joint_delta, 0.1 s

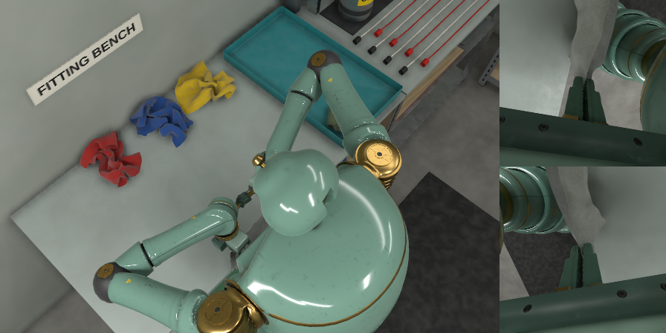R joints 95 34 -118 138 92 -75 35, 267 -79 960, -9 9 -99, 99 6 -8, 4. L joints 73 24 -95 132 103 -108 55, 261 72 959, -8 -9 -99, -100 -4 9, 3. Torso joints 395. Base. Camera -127 427 2330, 34 -36 -87, -73 -69 1

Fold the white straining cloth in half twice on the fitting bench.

R459492481492470515529501 L457503491487480507459503 B500500500
